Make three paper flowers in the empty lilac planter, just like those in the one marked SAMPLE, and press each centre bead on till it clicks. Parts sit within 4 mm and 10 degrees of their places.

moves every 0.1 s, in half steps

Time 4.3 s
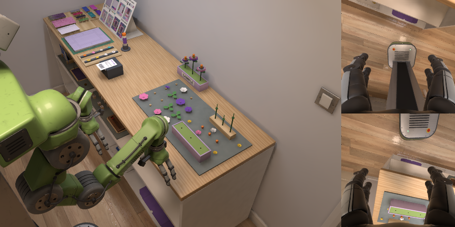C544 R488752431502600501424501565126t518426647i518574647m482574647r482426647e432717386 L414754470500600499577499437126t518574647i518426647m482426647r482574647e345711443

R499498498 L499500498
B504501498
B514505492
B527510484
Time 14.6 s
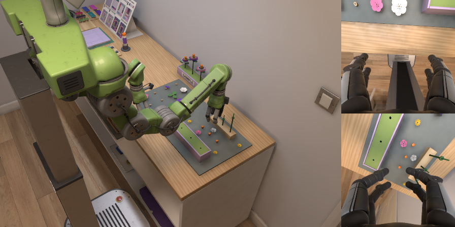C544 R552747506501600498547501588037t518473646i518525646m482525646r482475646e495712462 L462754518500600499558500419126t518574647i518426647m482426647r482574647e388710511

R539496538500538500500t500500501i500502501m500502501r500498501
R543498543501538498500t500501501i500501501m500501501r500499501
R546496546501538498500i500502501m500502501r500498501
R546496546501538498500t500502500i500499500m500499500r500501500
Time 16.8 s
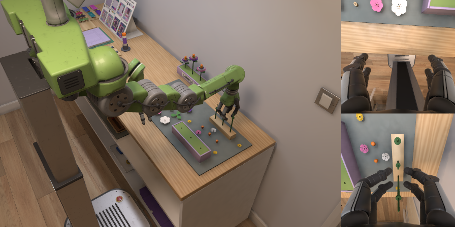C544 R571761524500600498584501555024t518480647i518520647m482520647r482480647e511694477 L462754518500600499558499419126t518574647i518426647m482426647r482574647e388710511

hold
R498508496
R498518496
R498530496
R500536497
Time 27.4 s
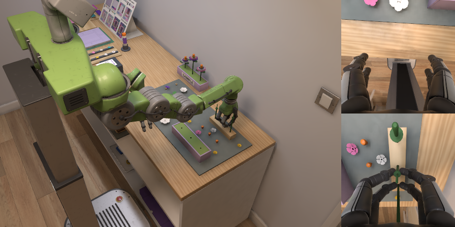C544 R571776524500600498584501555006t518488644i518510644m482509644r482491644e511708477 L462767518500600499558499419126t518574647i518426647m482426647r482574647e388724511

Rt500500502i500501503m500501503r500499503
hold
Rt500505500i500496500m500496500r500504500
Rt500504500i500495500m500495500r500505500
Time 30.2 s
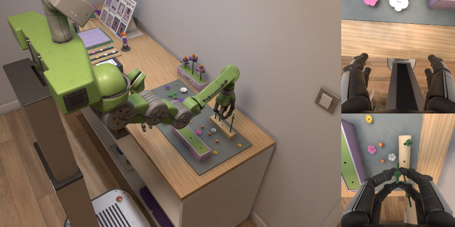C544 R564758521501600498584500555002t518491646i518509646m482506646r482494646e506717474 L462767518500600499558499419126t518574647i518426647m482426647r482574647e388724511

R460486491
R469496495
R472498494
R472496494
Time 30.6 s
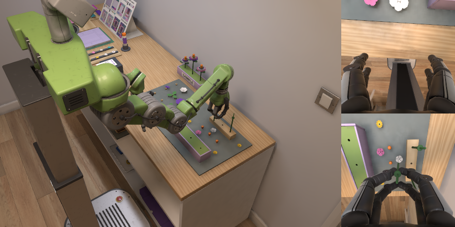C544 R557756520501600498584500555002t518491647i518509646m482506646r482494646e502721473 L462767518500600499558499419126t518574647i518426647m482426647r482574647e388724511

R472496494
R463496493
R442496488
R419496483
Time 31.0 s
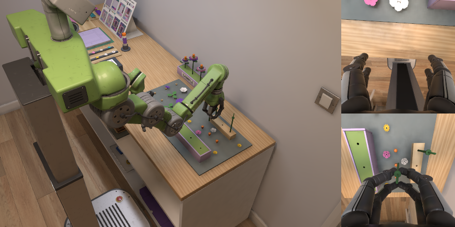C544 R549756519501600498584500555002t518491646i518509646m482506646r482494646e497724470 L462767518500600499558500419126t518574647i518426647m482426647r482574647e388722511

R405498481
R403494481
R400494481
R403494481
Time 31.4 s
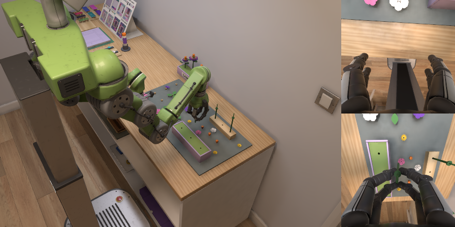C544 R530756516503600500584497555002t518491646i518509646m482506646r482494646e482726462 L462767518499600499558500419126t518574647i518426647m482426647r482574647e387717511

R413498484
R431506487t500506497i501492497e456518468 Le498498499
R459520492e476532482 Le502520501
R485530497e492544494 Le504530501
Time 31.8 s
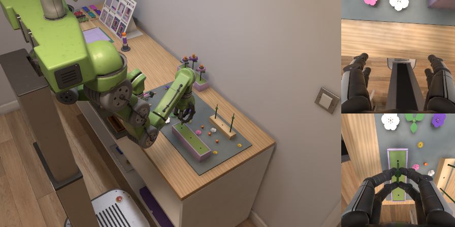C544 R516758513502600499584499555002t518491646i518509646m482506646r482494646e473726456 L462767518500600499558499419126t518574647i518426647m482426647r482574647e387716511

R500518500
hold
hold
hold
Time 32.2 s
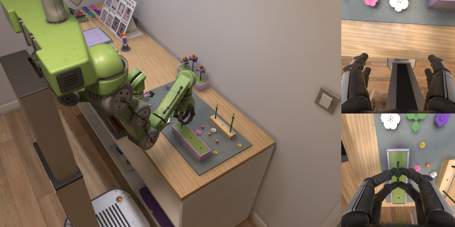C544 R516761513501600498584501555002t518491646i518509646m482506646r482494646e473728457 L462767518500600499558499419126t518574647i518426647m482426647r482574647e387718511

hold
R498498499
hold
hold
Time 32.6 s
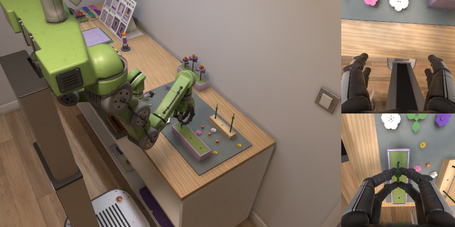C544 R516761513500600498584501555002t518491646i518509646m482506646r482494646e473728457 L462767518500600499558499419126t518574647i518426647m482426647r482574647e387718511

hold
hold
Ri501492497e480388476 Le512548501
Ri501492497e480386476
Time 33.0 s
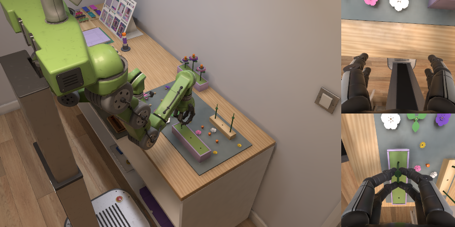C544 R516761513500600498584501555002t518491646i518509646m482506646r482494646e473728457 L462767518500600499558500418126t518574647i518426647m482426647r482574647e387721511

Ri501492497e480386476 L501498498
Ri501492497e480384476
Ri501492497e480386476
Ri501492497e480386476
Ri501492497e502498501
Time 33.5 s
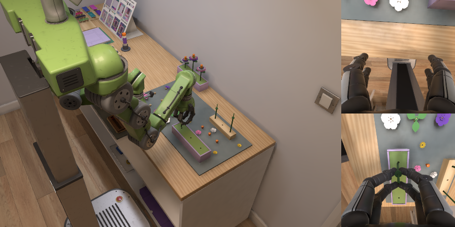C544 R516761513500600498584501555002t518491646i518509646m482506646r482494646e473728457 L462767518500600499558499419126t518574647i518426647m482426647r482574647e388724511

Ri501492497e502496501
R500502500i501492497
R502508501i502492497
R499510502i502492497
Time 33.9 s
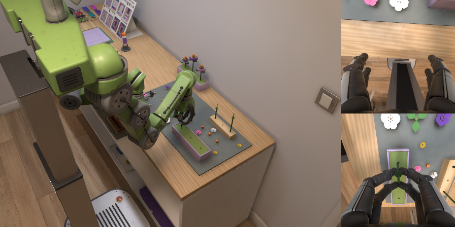C544 R516762513500600498584501555002t518492646i518509647m482506646r482494646e473728457 L462767518500600499558499419126t518574647i518426647m482426647r482574647e388723511

R500504500i502491497
Ri502491497
Ri502491497
Ri502492496
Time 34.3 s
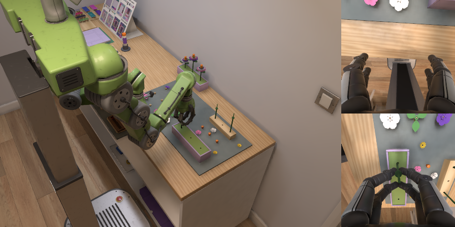C544 R517762514500600498584501555001t518491646i518509647m482506646r482494646e473728457 L462767518500600499558499419126t518574647i518426647m482426647r482574647e388723511

Ri502492496
R500500500i502492496
R500502500i502492497
R500504500i502492497
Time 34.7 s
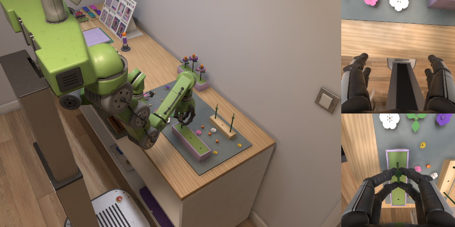C544 R517763514500600498584501555002t518491646i518509646m482506646r482494646e473728457 L462767518500600499558499419126t518574647i518426647m482426647r482574647e388723511

R500504500i502492497
R500506500i502492497
R498506499i502491497
R498508499i502491497
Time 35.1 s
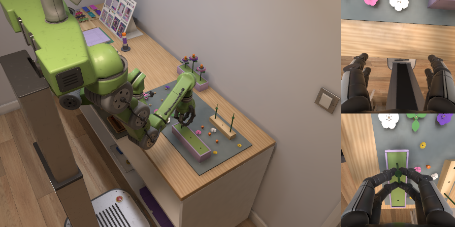C544 R517764514500600498584501555002t518491646i518509647m482506646r482494646e473728457 L462767518500600499558499419126t518574647i518426647m482426647r482574647e388723511

R497508498i502491497
R497508498i502491496
Ri502491496
R498502499i502491496
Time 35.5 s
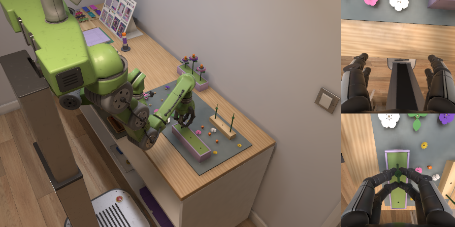C544 R517766514500600498584501555001t518491646i518509647m482506646r482494646e473728456 L462767518500600499558499419126t518574647i518426647m482426647r482574647e388723511

Ri502492497
Ri502492497
Ri502492496
Ri502492496
Ri502492496
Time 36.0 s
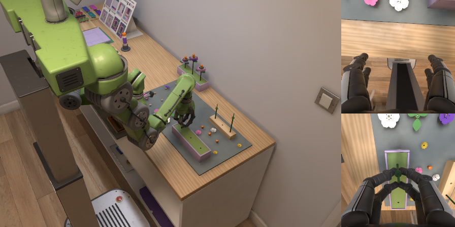C544 R517766514500600498584501555001t518491646i518509646m482506646r482494646e473728456 L462767518500600499558499419126t518574647i518426647m482426647r482574647e388723511

R498500499i502492497
R500502497i502492497
R500504497i502492497
R500506497i502491497
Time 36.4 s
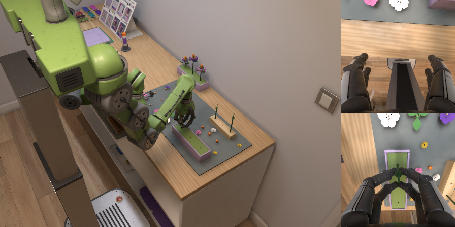C544 R517767514500600498584501555002t518491646i518509646m482506646r482494646e473728456 L462767518500600499558499419126t518574647i518426647m482426647r482574647e388723511

R497508498i502491497
R497510498i502491496
R497512498i502491496
R498512499i502491496
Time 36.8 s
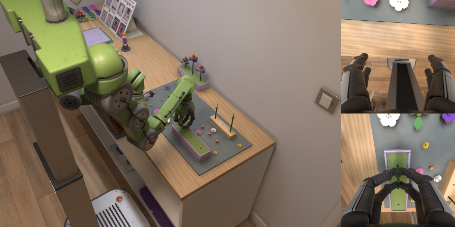C544 R517768514500600498584501555001t518491646i518509647m482506646r482494646e472729455 L462767518500600499558499419126t518574647i518426647m482426647r482574647e388723511

R498512499i502492497
R498510499i502492497
R500508497i502492496
R498506499i502492496
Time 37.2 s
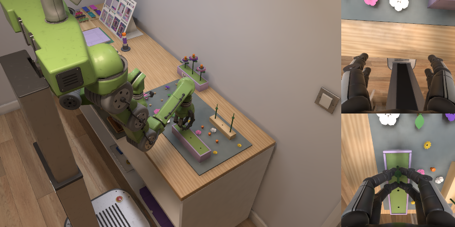C544 R517771514500600498584501555001t518491646i518509647m482506646r482494646e472729455 L462767518500600499558499419126t518574647i518426647m482426647r482574647e388723511

Ri502492496
Rt500505498i502492497
Ri502492497
Ri502492497
Ri503492497
Ri503492497
Ri503492497
R500500497i503492497
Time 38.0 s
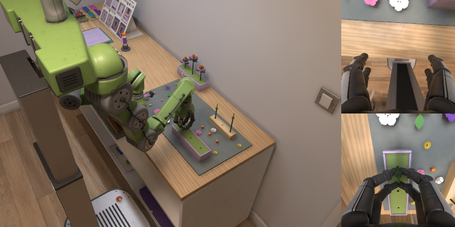C544 R517771514500600498584501555001t518492646i518509646m482506646r482494646e472729455 L462767518500600499558499419126t518574647i518426647m482426647r482574647e388723511

R498498499i503492497
R498496499i503492497
R498496499i503492497
R500494497i503491497
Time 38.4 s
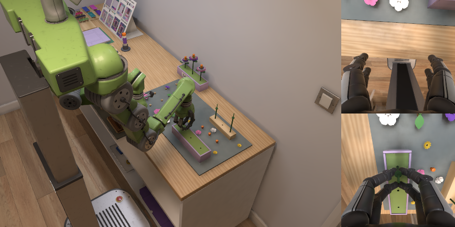C544 R517771514500600498584501555002t518491646i518509646m482506646r482494646e472729455 L462767518500600499558499419126t518574647i518426647m482426647r482574647e388723511

Ri503491497
R498496499i503491497
Ri503491497
Ri503492496
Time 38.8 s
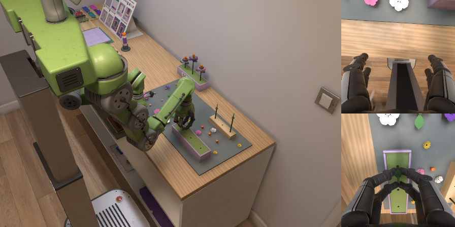C544 R517770514500600498584501555002t518491646i518509647m482506646r482494646e472729455 L462767518500600499558499419126t518574647i518426647m482426647r482574647e388723511

Ri503492496
Ri503492496
R498500499t500503499i501496499m500497499r500503499
R500502497t500499500i500500501m500499500r500501500
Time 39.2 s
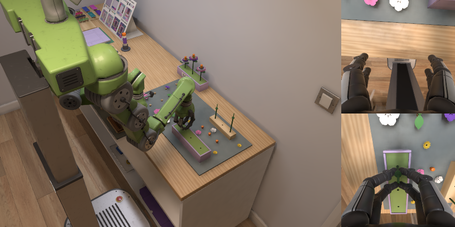C544 R517770514500600498584501555002t518491646i518509646m482506646r482494646e472729455 L462767518500600499558499419126t518574647i518426647m482426647r482574647e388723511

Ri500501500m500501500r500499500
Rt500498500i500501500m500502500r500498500
R498500499t500498500i500502500m500502500r500498500
Rt500497500i500503500m500503500r500497500
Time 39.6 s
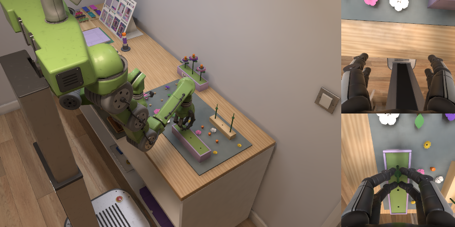C544 R517771514500600498584501555006t518489646i518510647m482508646r482492646e472729455 L462767518500600499558499419126t518574647i518426647m482426647r482574647e388723511

Rt500492500i500508500m500510500r500491500
Ri500508499m500511500r500490500
Rt500495500
hold
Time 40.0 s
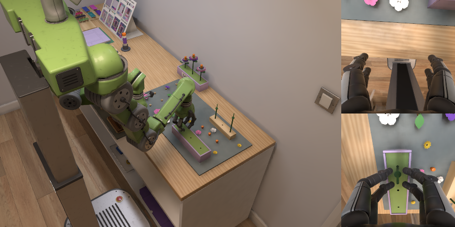C544 R517771514500600498584501555021t518481646i518518646m482518646r482482646e472729455 L462767518500600499558499419126t518574647i518426647m482426647r482574647e388723511

Ri500502500r500498500
hold
R500498497t500498500i500502500m500502500r500498500
R505492489
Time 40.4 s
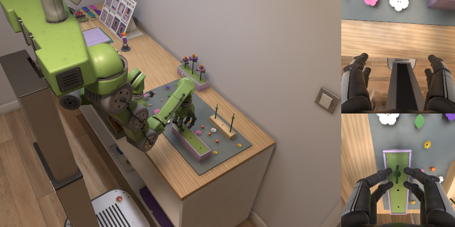C544 R517771513500600498584501555025t518479647i518521646m482520646r482480646e472729455 L462767518500600499558499419126t518574647i518426647m482426647r482574647e388723511

R512484477t500497500i500502500m500503500r500497500
R520474463
R524468453t500498500i500503500m500503500r500497500
R521472458m500502500
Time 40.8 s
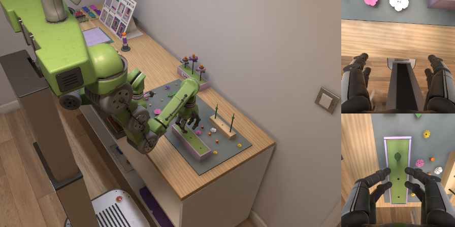C544 R521765506501600498584500555030t518477647i518523646m482523646r482477646e473729453 L462767518500600499558499419126t518574647i518426647m482426647r482574647e388723511

R514478468
R509484477
R508482479
R509480477
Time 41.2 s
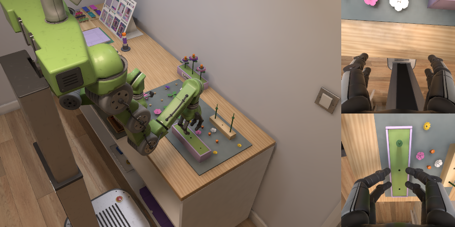C544 R524762501500600498584501555032t518476647i518524646m482524646r482476646e473729451 L462767518500600499558499419126t518574647i518426647m482426647r482574647e388723511

R510476473t500498500i500501500m500501500r500499500
R517466456
R522454442t500497500i500502500m500502500r500497500
R523452438m500502500
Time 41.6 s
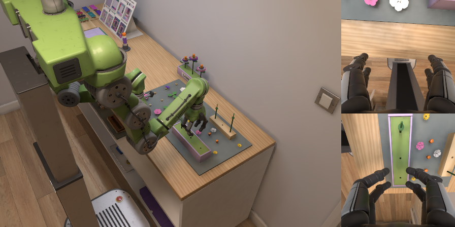C544 R528754492501600499584500555036t518474647i518526646m482525646r482474646e473723447 L462767518499600499558500419126t518574647i518426647m482426647r482574647e387719511

R518458444t500498500i500503500m500503500r500497500e497452480 Le507536500
R513468455e499452487
R510470470e505440496
R504474478e506436499
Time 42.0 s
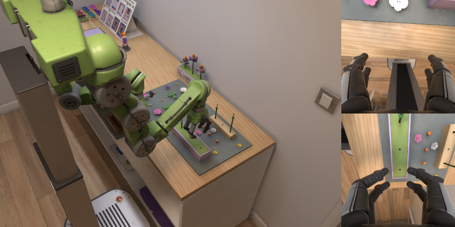C544 R530752487505600501584495555040t518472647i518528646m482528647r482472646e472723444 L462767518500600499558499419126t518574647i518426647m482426647r482574647e388723511

Re504436498
R502472474e505436496
Re505436496
hold
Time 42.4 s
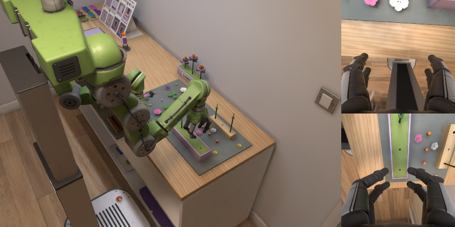C544 R530752487505600501584495555040t518472647i518528646m482528647r482472646e472723444 L462767518500600499558499419126t518574647i518426647m482426647r482574647e388723511

hold
R504472474e505436496
R511474464492490511500e506436495
R524480446490474510500e511432491
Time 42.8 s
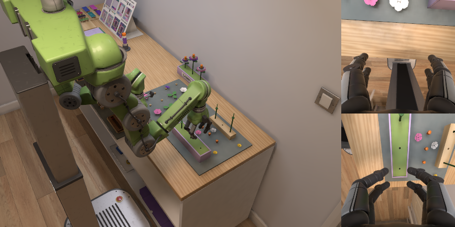C544 R531751485506600501582495557040t518472647i518528646m482528647r482472646e472723444 L462767518500600499558499419126t518574647i518426647m482426647r482574647e388723511

R541492426489452512500e517428487
R547506418488436513500e521424488
R550514418489428512500e519420484
R548516416493428510500e511418481
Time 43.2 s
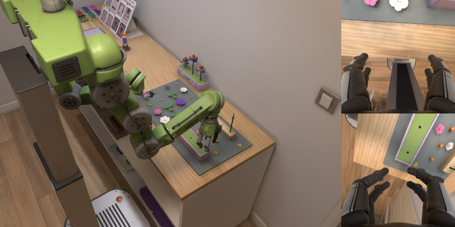C544 R542754468503600498548500588040t518472647i518528646m482528647r482472646e476722441 L462767518500600499558499419126t518574647i518426647m482426647r482574647e388723511

R541518426496436505500e503418480
R530514445500452500500e491420479
R515508469501472498500e482420484
R504500488500488497500e480422490
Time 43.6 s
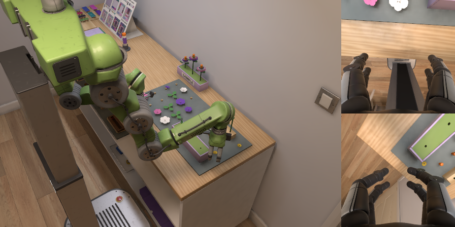C544 R548757457501600499521501598040t518472647i518528646m482528647r482472646e480721439 L462767518500600499558500419126t518574647i518426647m482426647r482574647e388723511

Re478422494
R496498502e476422495
Re478422494
Re478420494
Re478420494
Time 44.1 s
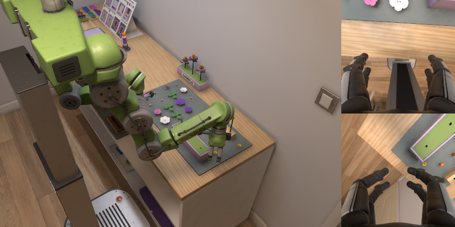C544 R548757457502600498520501598040t518472647i518528646m482528647r482472646e479721439 L462767518500600499558500419126t518574647i518426647m482426647r482574647e388723511

Re478420494
Re478420494
Re478420494
Re478420494
Re479420495
R497500500e479420495
Re479420495
R497498500e479420495
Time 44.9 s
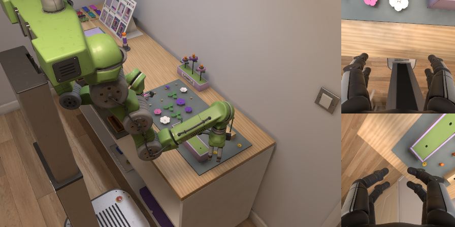C544 R548757458502600498520501598040t518472647i518528646m482528647r482472646e479721439 L462767518500600499558500419126t518574647i518426647m482426647r482574647e388723511

Re479420495
Re478420494
Re478420494
R497494500 L497494500
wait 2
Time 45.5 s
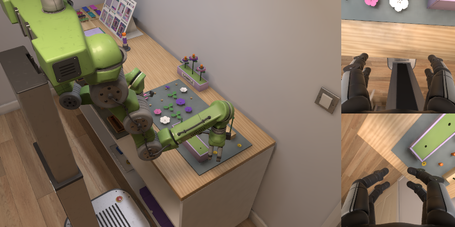C544 R548757458502600498520501598040t518472647i518528646m482528647r482472646e479721439 L462766518500600499558500419126t518574647i518426647m482426647r482574647e388723511

L498500499
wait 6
Re497488498
Re494482498
Re492474497
Re490464497
Re488456496
Re484444495
Re482434494
Re479422495
Re478418494
Re478418494
Re478418494
Re478418494
Re478418494
hold
hold
hold
hold
R497500498
R497502498
R497502498
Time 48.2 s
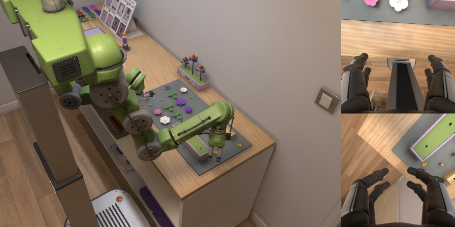C544 R548757457502600498520501598040t518472647i518528646m482528647r482472646e479722439 L462766518500600499558500419126t518574647i518426647m482426647r482574647e388723511

R498502499
R498504499
R497504498
R495502496
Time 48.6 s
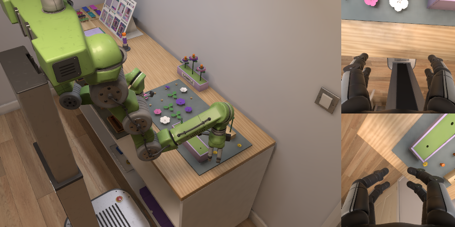C544 R548758457502600498520501598040t518472647i518528646m482528647r482472646e479722439 L462766518500600499558500419126t518574647i518426647m482426647r482574647e388723511

R496498495
R494496495
R492492494
R490488493e492486497
